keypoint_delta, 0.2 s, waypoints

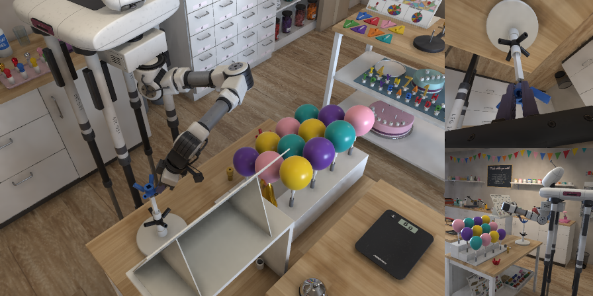R -249 945 794, -49 87 4, -7 1 -100, 11. Base. Camera 2004, -3 70 72, 100 5 0

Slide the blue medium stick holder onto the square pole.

R500516499499500491501500513 B500500500
